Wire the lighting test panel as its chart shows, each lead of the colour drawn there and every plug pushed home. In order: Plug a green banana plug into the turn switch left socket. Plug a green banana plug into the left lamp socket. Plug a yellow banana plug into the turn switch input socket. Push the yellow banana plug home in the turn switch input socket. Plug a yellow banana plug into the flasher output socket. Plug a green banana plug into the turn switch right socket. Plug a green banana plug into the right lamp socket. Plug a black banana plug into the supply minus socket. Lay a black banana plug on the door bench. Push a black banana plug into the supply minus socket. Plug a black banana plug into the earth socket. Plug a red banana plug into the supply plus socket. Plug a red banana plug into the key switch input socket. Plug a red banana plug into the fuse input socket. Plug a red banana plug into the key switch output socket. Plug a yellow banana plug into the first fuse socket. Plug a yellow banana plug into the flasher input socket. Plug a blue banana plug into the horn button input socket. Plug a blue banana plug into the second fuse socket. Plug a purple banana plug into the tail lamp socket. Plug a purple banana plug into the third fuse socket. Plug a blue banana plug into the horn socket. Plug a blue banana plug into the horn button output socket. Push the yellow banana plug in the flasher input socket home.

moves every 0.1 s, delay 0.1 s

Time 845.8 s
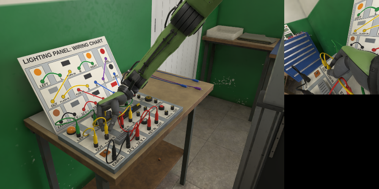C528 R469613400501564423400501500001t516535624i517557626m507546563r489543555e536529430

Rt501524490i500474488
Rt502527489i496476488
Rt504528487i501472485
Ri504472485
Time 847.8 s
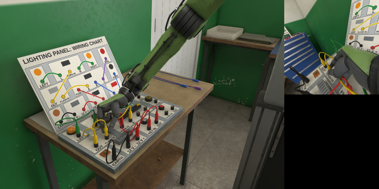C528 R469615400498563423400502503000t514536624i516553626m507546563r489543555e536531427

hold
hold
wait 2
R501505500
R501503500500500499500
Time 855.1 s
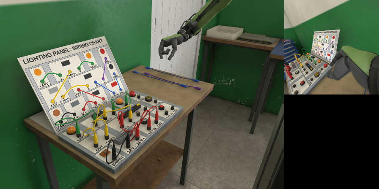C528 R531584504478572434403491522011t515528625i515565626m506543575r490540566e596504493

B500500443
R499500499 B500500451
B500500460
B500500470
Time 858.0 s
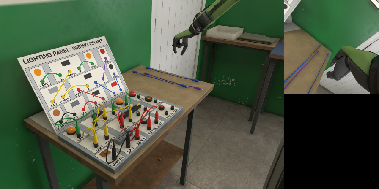C528 R550593547497599514420489559011t515528625i515565626m506543575r490540566e618495501

R502502506510515495500
R502502506509516495500
R502501505508516495500
R502500504507517495500
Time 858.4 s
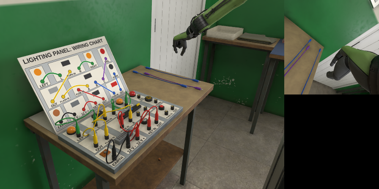C528 R551594551509596528433485573011t515528625i515565626m506543575r490540566e618502498

R502499503506517494500
R503498502505517494500
R503496501504518494500
R503495501503518494500
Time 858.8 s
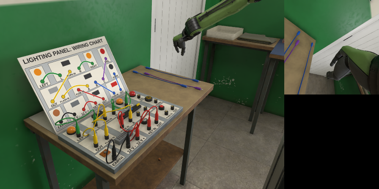C528 R553594553524592532451482586011t515528625i515565626m506543575r490540566e614510494

R504494500502518494500
R504493500502518493500
R505492499501518493500
R505492498500518493500
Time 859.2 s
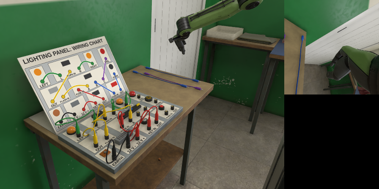C528 R555592553540587527474482595011t515528625i515565626m506543575r490540566e606517490

R506492497499517493500
R507492496498517493500
R508493494497517493500
R508493493497518493500
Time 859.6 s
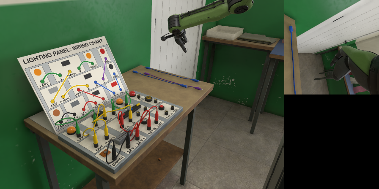C528 R559589552554583513498485599011t515528625i515565626m506543575r490540566e597520488

R509493491496517493500
R510494490495517493500
R511495489494517493500
R512495487494516493500
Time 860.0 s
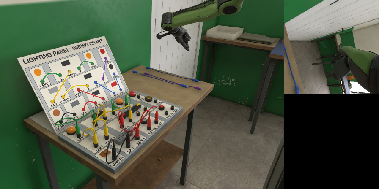C528 R563587548563577493523491597011t515528625i515565626m506543575r490540566e586520486

R513495485493516492500
R514496484492516492500
R513496484493514493500
R512496484493513494500
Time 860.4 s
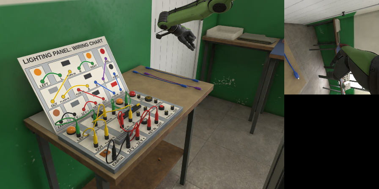C528 R570585541566568469545497589011t515528625i515565626m506543575r490540566e577518485

R511496486494511495500
R509497489495508496500
R506498492497505497500
R503498495498503498500
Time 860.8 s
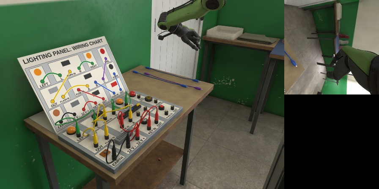C528 R574583534565560453559500581011t515528625i515565626m506543575r490540566e571516484

R502499497
hold
hold
hold
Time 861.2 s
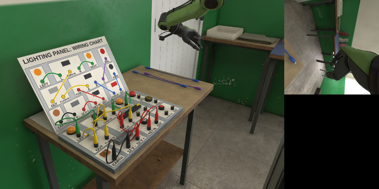C528 R575583533565558450561501579011t515528625i515565626m506543575r490540566e570515484

hold
R500500500
R500503500e500503500
R500510500e500510500
R500517500e500517500
R500523500e499521500
R500528500e498523499
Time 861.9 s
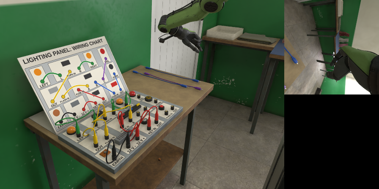C528 R575587533565558450561501579011t515528625i515565626m506543575r490540566e570519484

R499527500e499523499
R499524501e499522500
R499523501e500522500
R499522501e500522500
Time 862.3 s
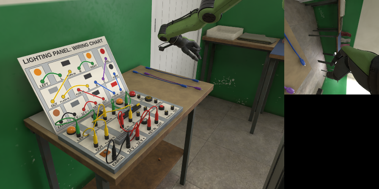C528 R575598532564558450561501580011t515528625i515565626m506543575r490540566e570529484

R499523500e500522500
R500524500e500522500
R500523500e500522500
R499520501e500522501
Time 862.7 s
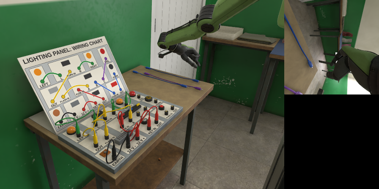C528 R575608532564558450561501580011t515528625i515565626m506543575r490540566e570539484

R499516501e501520501
R500509500
hold
hold
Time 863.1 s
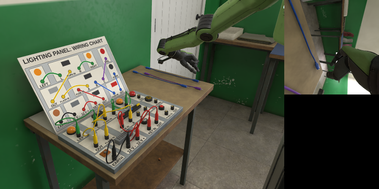C528 R575615533565558450561501579011t515528625i515565626m506543575r490540566e570548484

hold
hold
hold
R500503500
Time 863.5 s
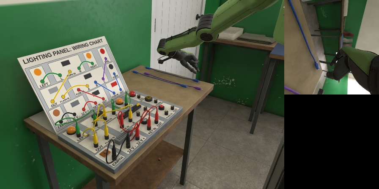C528 R575615533565558450561501579011t515528625i515565626m506543575r490540566e570547484

R501507500501500501500
R501512500502500503500
R502516500503499504500
R502517499504499504500
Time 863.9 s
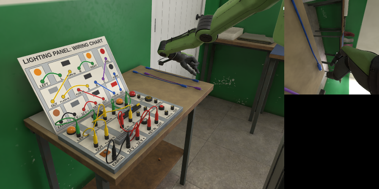C528 R576619533563560451561501579011t515528625i515565626m506543575r490540566e570548484

R501516499504499504500
R500515499503500504500
R500513500503500503500
R499510500502500502500
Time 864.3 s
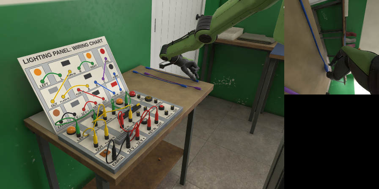C528 R576626533560566455560500580011t515528625i515565626m506543575r490540566e568549482

R500508500502500502500
R500505500
R500503500
hold
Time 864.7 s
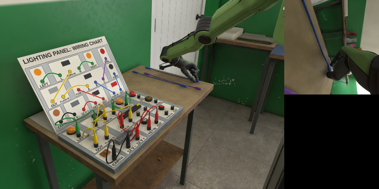C528 R576628533559568456560499580011t514528625i515565626m506543575r490540566e568550482

hold
R500503499t502501500
Rt502505500i501495500
R500504499t501506500
Rt501506500i501494500
Rt501506499i501492499
Rt501506499i501491499
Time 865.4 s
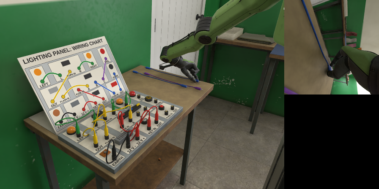C528 R576628533559568457560499580006t514532625i515564626m506543575r490540566e568550482

Rt501505500
Ri501490499
Rt501503499i502490497m500500499
Rt502514494i504479492m500500497r500500497
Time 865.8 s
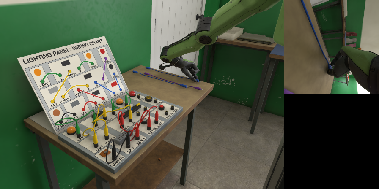C528 R576628533559568457560499580001t515537625i515562627m506543575r490540566e568550482

Rt503523489i506470486
Rt503525488i506468485m500500497r500500497
Rt503525489m500500497r500500497
Rt503524489m500500497
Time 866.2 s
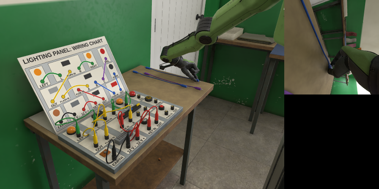C528 R576628533559568457560499580000t515539623i515560626m506543572r490540563e568550482

Rm500500497r500500497
Rm500500497r500501497
hold
Rm500500497r500501497
hold
R499503498m500500497r500501498
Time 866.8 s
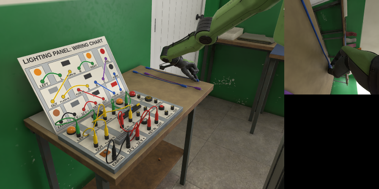C528 R576628533559568457560499580000t515539623i515560626m506544566r490541558e568550482

R499501498
R498497498499502500500m500501498r500501499
R498493499499503500500
R498488501499504499500t502521491i505472487m500501498r500501499
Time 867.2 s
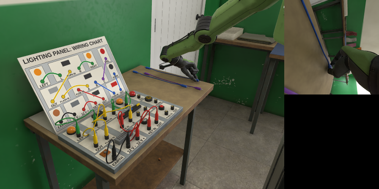C528 R576627533558568455561499579000t515539623i516560626m506545564r490542556e568549481

R500485502499504498500t501513495i503480492
R500488502499503499500t500510496i502484494
R500493502499502499500
Rt501512496
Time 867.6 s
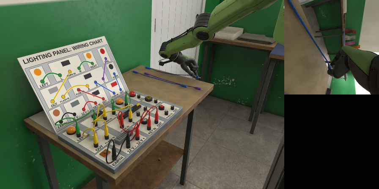C528 R575622533557567452565499576000t515537624i516559626m506545562r490543555e566546483

Rt501513496i502486495
R500499499
hold
hold
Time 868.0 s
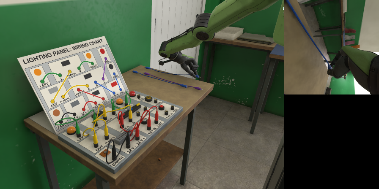C528 R575622534557566451565499576001t515536624i516559626m506545562r490543555e566546484

hold
R499500499
hold
R500498500e500497500
R500493500e500492500
R500485500e500485500
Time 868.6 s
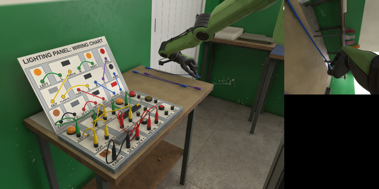C528 R575622533557566451565499576001t515536624i516559626m506545562r490543555e566546483

R500478499e501480500
R501473499e501477501
R501472499e501477501
R501474499e500477501
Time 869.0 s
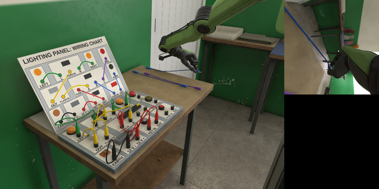C528 R575613534557566451566499576001t515536624i516559626m506545562r490543555e566538484

R501477499e500478500
R500478499e500478500
R500477499t502514496e500478500
R500477499e500478500
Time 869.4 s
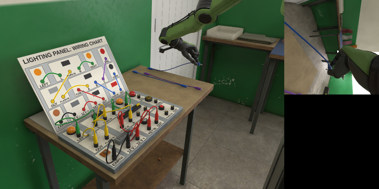C528 R575603534557566451566499575001t515536624i516559626m506545562r490543555e566528484

R501479499e500478500
R501484499e499480499
R500491499
hold
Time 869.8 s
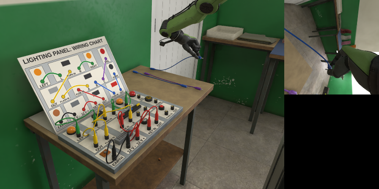C528 R575594534557566451565499576001t515536624i516559626m506545562r490543555e566519484

hold
hold
hold
hold
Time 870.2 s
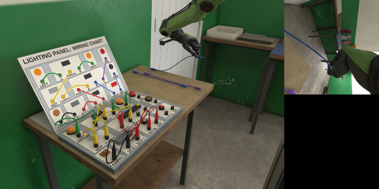C528 R575594533557566451565499576001t515536624i516559626m506545562r490543555e566518483

hold
hold
hold
R499499500500499500500
R497497501500497500500
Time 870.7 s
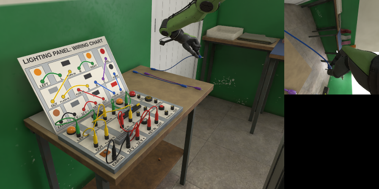C528 R575593533557566451565499576001t515536624i516559626m506545562r490543555e566518484

R495494502499494499500
R494492503499491498500
R493489505500488498500
R494486506501487498500t502515495i502487496
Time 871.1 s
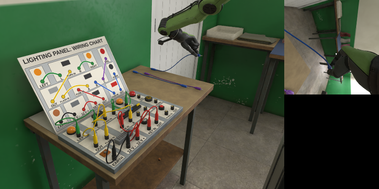C528 R573591535562564455559499581001t515536624i516559626m506545562r490543555e570521484

R495484508501486499500
R496483508502484499500
R496483508503483499500
R496484508503483500500i503484494
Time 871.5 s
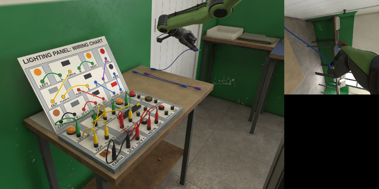C528 R571585539572563472540495591000t516537624i515559626m506545562r490543555e581524485

R496483508503483500500t501513495i502486495
R497482505503483499500
R498481503503484498500t501514495
R499480502503484498500
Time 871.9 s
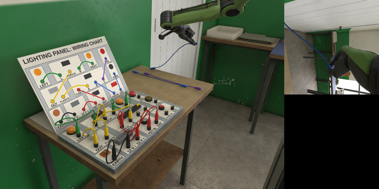C528 R569577543577563494515490598000t516537624i516559626m506545562r490543555e593522489

R501479502504483497500
R502479500504483496500
R503481499504484494500
R503480499504485494500
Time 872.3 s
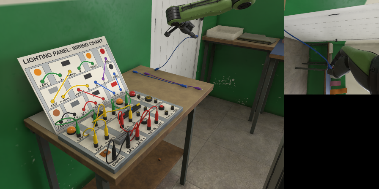C528 R569569544579559518490485598000t516537624i516559626m506545562r490543555e603515494

R502480499505485493500
R502479498505485493500
R502479497505486492500
R501478498505486492500
